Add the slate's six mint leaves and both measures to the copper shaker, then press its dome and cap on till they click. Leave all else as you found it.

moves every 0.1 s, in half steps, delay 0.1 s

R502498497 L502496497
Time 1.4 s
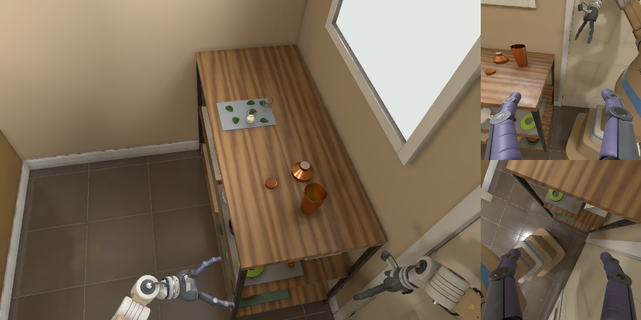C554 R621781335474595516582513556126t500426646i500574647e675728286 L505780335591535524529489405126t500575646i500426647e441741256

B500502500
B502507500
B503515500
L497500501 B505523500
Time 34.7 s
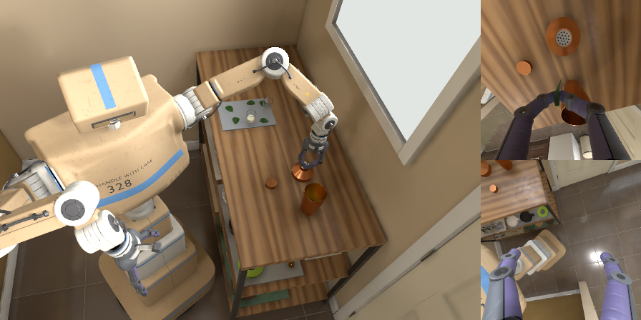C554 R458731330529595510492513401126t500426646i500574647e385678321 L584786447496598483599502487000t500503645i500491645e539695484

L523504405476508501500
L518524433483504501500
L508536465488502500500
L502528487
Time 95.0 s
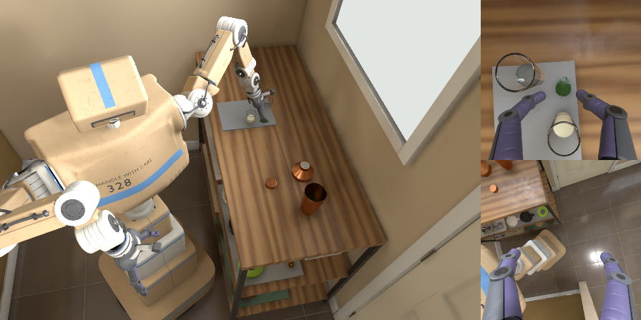C554 R458731330529595510492513401126t500426646i500574647e385678321 L545816541534594506518500402048t500533646i500468647e503697527

hold
hold
L502512501
L504526501
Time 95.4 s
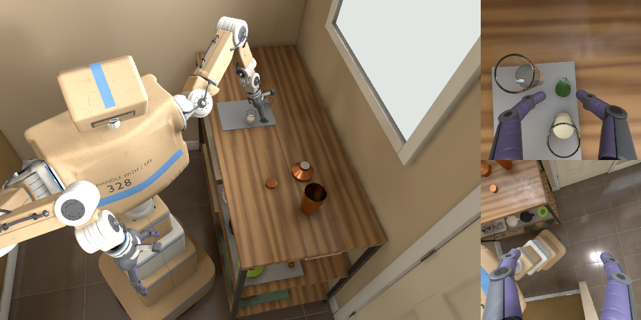C554 R458731330529595510492513401126t500426646i500574647e385678321 L545816542534594506518500402048t500533646i500468646e503697527

L506530502500502500500
L503524502
L500514500
hold
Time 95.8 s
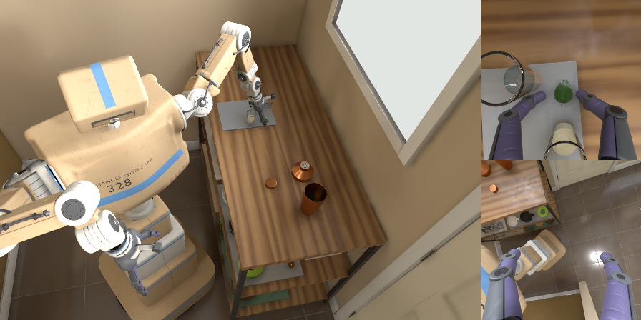C554 R458731330528595510492513401126t500426646i500574647e385678321 L547823542534594506517500401048t500533646i500468647e507703528

hold
hold
Lt500494500i500505500
hold
Lt500494499
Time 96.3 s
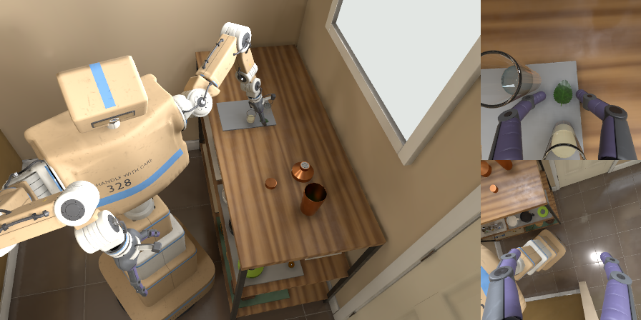C554 R458731330529595510492513401126t500426646i500574647e385678321 L547823542534594506517500401047t500531646i500468646e507703528

Lt500499499i500505500
Li500505500
Lt500501500
Li500505500
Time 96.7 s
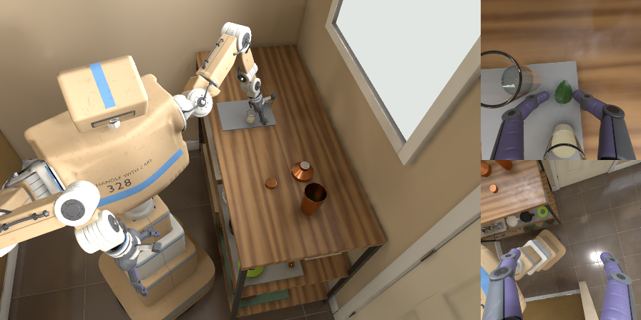C554 R458731330529595510492513401126t500426646i500574647e385678321 L547823542534594506517500401037t500527646i500474646e507703528

hold
Li500504500
Li500504500
Li500504500
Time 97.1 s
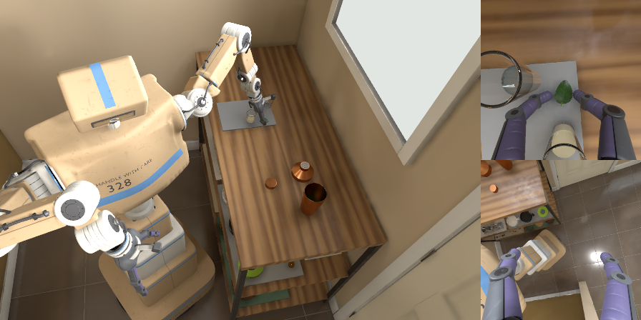C554 R458731330529595510492513401126t500426646i500574647e385678321 L547823542534594506517500401033t500528646i500479646e507703528

Li500504500
Li500504500
Li500504500
Li500504500
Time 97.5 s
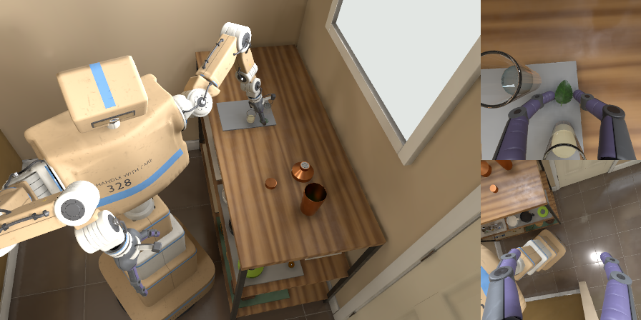C554 R458731330529595510492513401126t500426646i500574647e385678321 L547823542534594506517500401029t500528646i500483646e507703528

Li500505500
Li500505500
Li500505500
Li500505500
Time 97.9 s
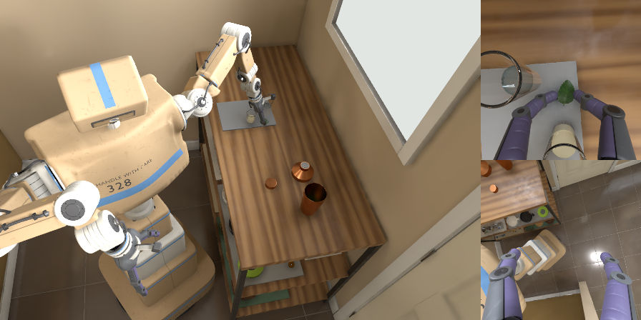C554 R458731330529595510492513401126t500426646i500574647e385678321 L547823542534594506517500401023t500528646i500488646e507703528

Li500505500
Li500505500
Lt500497500i500503499
Lt500493499i500508496
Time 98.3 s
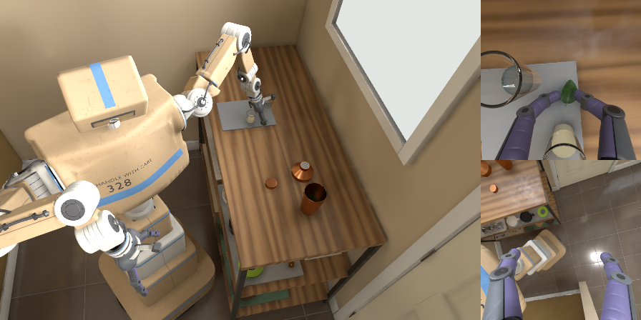C554 R458731330529595510492513401126t500426646i500574647e385678321 L547823542534594506517500401019t500528646i500493647e507703528

Lt500492499i500508496
Lt500498500i500500501
Lt500502501i500495503
Lt500499500i500501500
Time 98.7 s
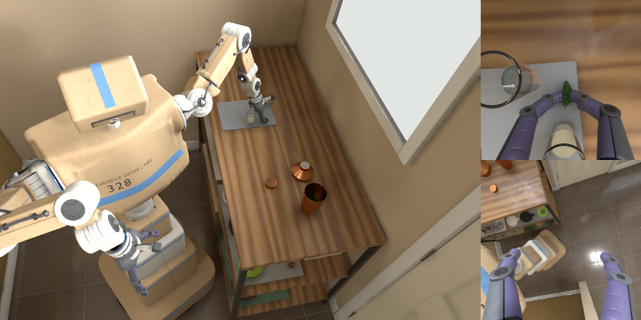C554 R458731330529595510492513401126t500426646i500574647e385678321 L547823542534594506517500401005t500521645i500499644e507703528

Lt500493498i500509496
Lt500489497i500514493
Lt500502501i500497502
Lt500499500i500499500
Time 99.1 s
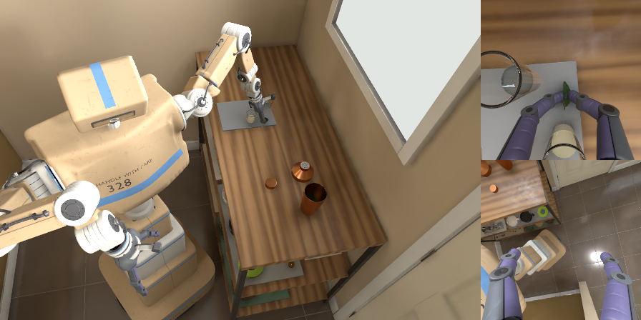C554 R458731330529595510492513401126t500426646i500574647e385678321 L547823542534594506517500401000t500518644i500502643e507703528

Lt500495498i500505497
Lt500492497i500511494
hold
Lt500494498
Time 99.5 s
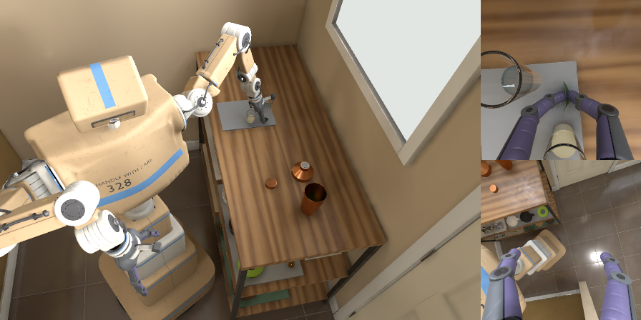C554 R458731330529595510492513401126t500426646i500574647e385678321 L547823542534594506517500401000t500518644i500502643e507703528

Lt500493498i500507497
Lt500497500i500503500
Lt500500501i500499501
L499486494t500499500i500501500e493492500
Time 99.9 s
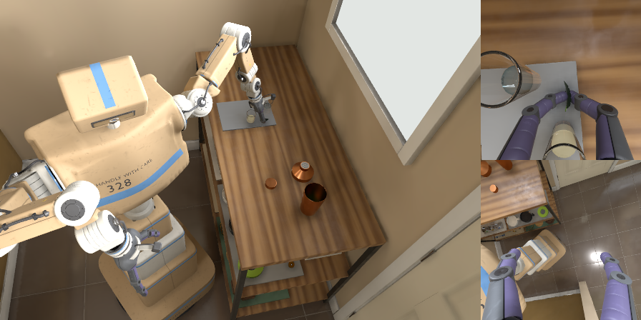C554 R458731330529595510492513401126t500426646i500574647e385678321 L547823542534594506517500401000t500516644i500503643e507703528

L505464482500502500500t500497499i500503499e486472496
L512444460500504500500t500499499i500501499e487454487
L520436437500506500500t500497499i500502499e494448480
L527438415500508500500i500503499e502452475
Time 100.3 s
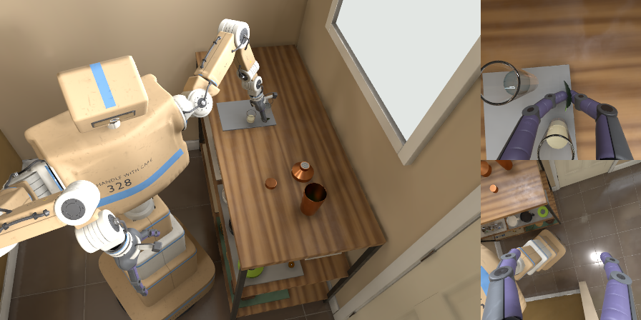C554 R458731331529595510492513401126t500426646i500574647e385678321 L548817538534594505516500401000t500517645i500503644e505698527

L532446404500510500500t500496499i500505498e507462474
L533452402500510500500t500495499i500507497
L534456403500510500500t500494498i500508496
L533460402498510499500t500493497i500509495
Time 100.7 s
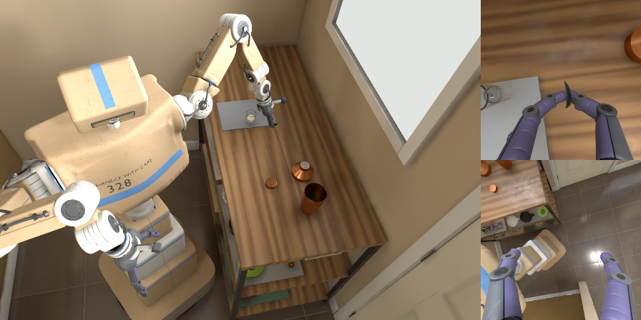C554 R458731330528595510492513401126t500426646i500574647e385678321 L555805518534594504510501400000t500516645i500503644e506689521

L534464400498510499500t500497499i500504498
L533466398498510499500t500499499i500502499
L534468400498508499500t500499500
L533470398498508499500t500497499i500503499
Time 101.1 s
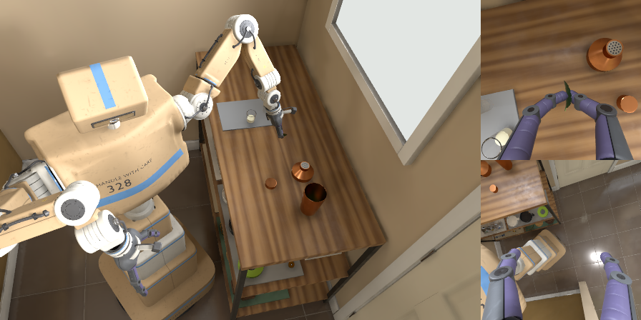C554 R458731330529595510492513401126t500426646i500574647e385678321 L563798497535594501503500400000t500517645i500503644e512686515

L534470396500510500500
L534472396500510500500
L534474396498510499500
L535476394498510499500
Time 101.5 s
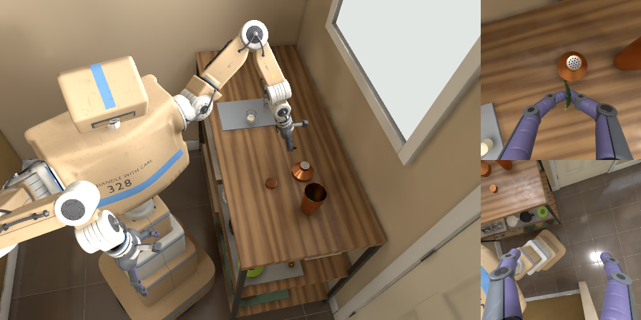C554 R458731330529595510492513401126t500426646i500574647e385678321 L571793476534594499496501400000t500517645i500503645e522688508

L537476395499510497500
L535478394499510497500
L534482393498510499500
L534486393498510499500t500496499i500505497
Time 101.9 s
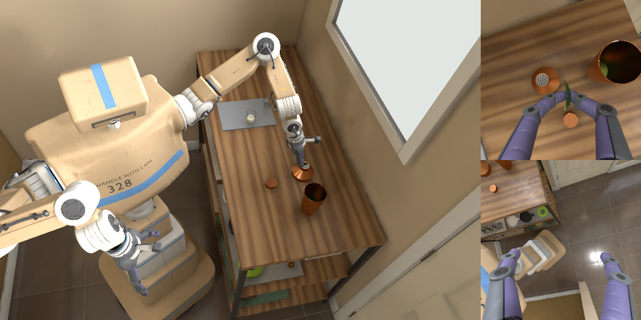C554 R458731330529595510492512401126t500426646i500574647e385678321 L579789454535594497489501401000t500517645i500503645e533691495

L534492393497510498500t500495499i500507497
L529500404497508498500t500494498i500509495
L521512428498506499500t500493498i500510495
L512514455498506499500t500492497i500511494
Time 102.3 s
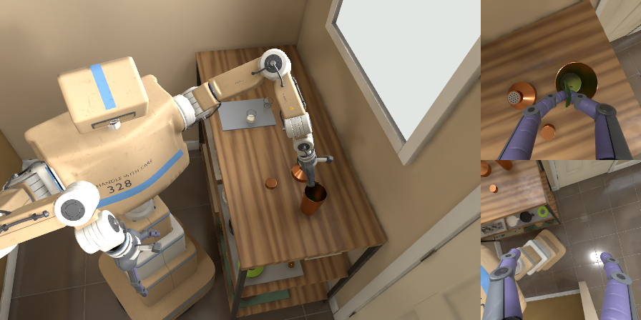C554 R458731330529595510492513401126t500426646i500574647e385678321 L587788433535594495484501401000t500516645i500503645e539690474

L505506482
L499498494i500510495
L497496501t500496499i500506498
L497496501498500499500t500497499i500504498
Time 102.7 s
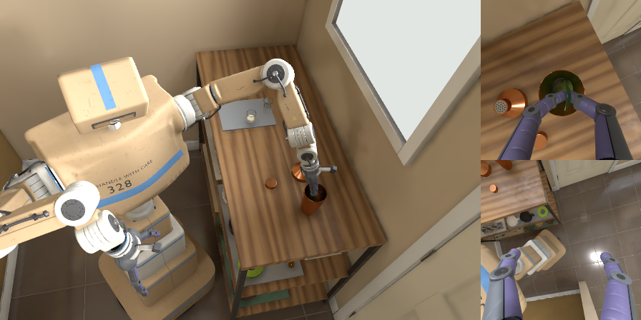C554 R458731330528595510492513401126t500426646i500574647e385678321 L589791427535594494481501402000t500516645i500503645e540692468

hold
hold
hold
hold
hold
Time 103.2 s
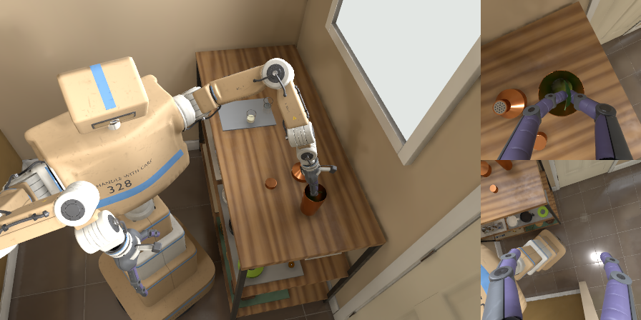C554 R458731330529595510492513401126t500426646i500574647e385678321 L589791427535593493481500402000t500516645i500503645e540692469

hold
L494494501
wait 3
Lt500498500i500503499
Lt500499500i500501500
Lt500502500i500498500
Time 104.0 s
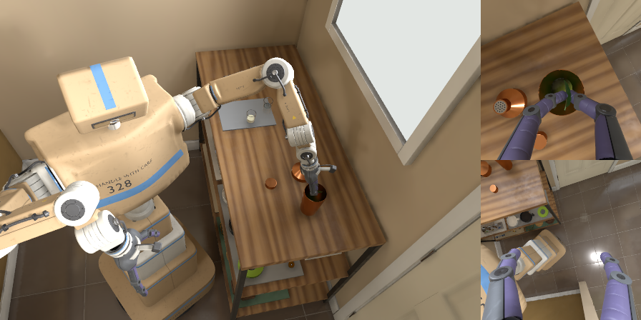C554 R458731330529595510492513401126t500426646i500574647e385678321 L589791427535593493481500402000t500516646i500503645e540692469

Lt500504500i500496500
Lt500510500i500485500
Lt500512500i500477501
Lt500506500
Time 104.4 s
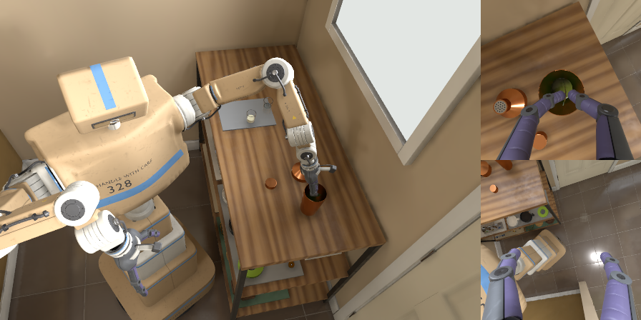C554 R458731330529595510492513401126t500426646i500574647e385678321 L589791427535593493481500402007t500521646i500498645e540692469

Lt500498500
Lt500494500
hold
hold
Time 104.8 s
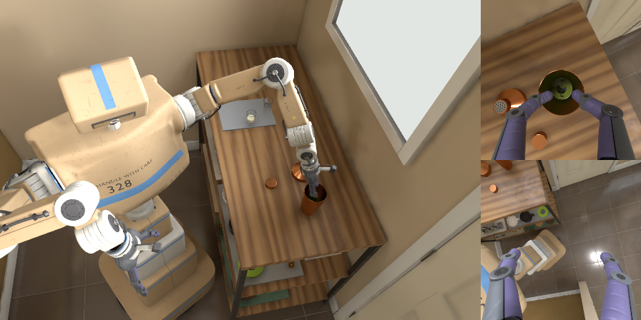C554 R458731330529595510492513401126t500426646i500574647e385678321 L589791427535593493481500402030t500525646i500479646e540692469

hold
hold
R496502502
R497510501e504512501 L497494501e498506496
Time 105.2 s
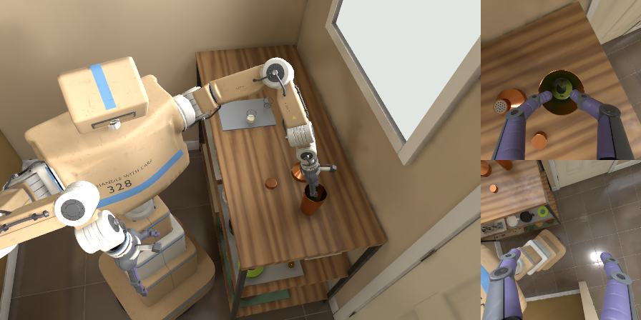C554 R458731330529595510492513401126t500426646i500574647e385678321 L589791427535593493481500402028t500523646i500478646e540692469

R496520499e504524501 Le494510498
R494528501e504532501 Le491516499
R494532501e504536501 Le490518501
R497532501e504536501 Le490520501
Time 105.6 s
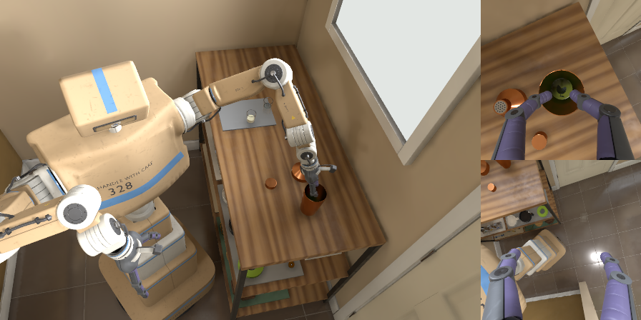C554 R458735330528595510492513401126t500426646i500574647e385682321 L589791427535593493481500402028t500523646i500478646e539693470

R497532501e504536501 Le491520499
R496528502e503532499 L497496501e492518497
R494522501e503526499 L497498501e495516497
R496516499e503518499 Le499512494
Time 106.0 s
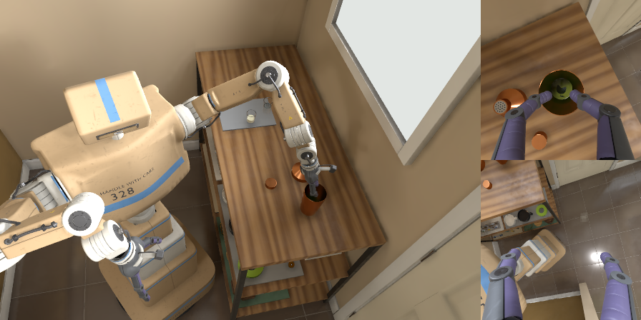C554 R458743330529595510492513401126t500426646i500574647e385689321 L589790427535593493481500402028t500523646i500478646e536697471

hold
hold
R496498502
hold
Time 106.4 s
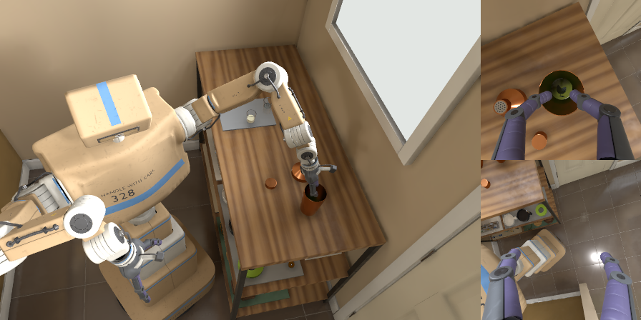C554 R458745330529595510492513401126t500426646i500574647e385691321 L589790427535593493481500402028t500523646i500478646e536698471

hold
L489488524502492497500t500506500i500494500
L482478550505484496500t500517500i500483500
L477482568507474493500
L474492574508466491500
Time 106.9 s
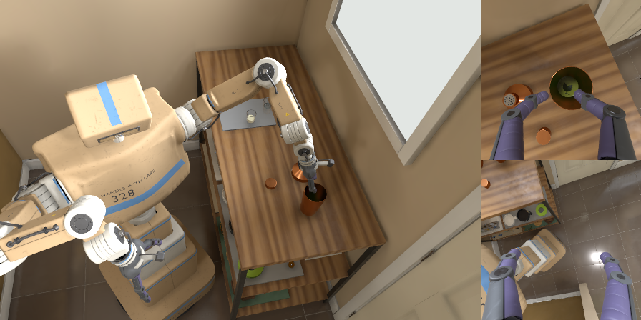C554 R458745330528595510492513401126t500426646i500574647e385691321 L588789432537593497487502401041t500529646i500472647e534697475

L471500577509462489500
L471504574509464489500
L467506576511462490500e499500504
L465506573511462490500e503504499
